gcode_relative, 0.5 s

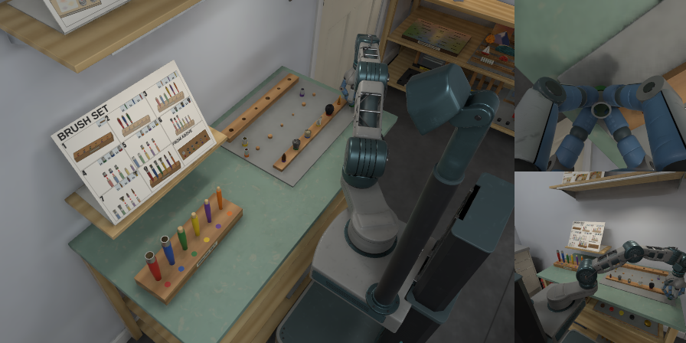R 428 -578 42, 0 0 -100, 99 17 0, 15, tips 0 -16 156, 17 0 156, 0 18 157, -17 0 156. Base. Camera -86 751 1184, 39 -52 -76, -80 -60 0

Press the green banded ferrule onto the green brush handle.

G91 G1 X-0.3 Y0.1 Z18.8 A0.0 B0.0 C0.0 S0.0
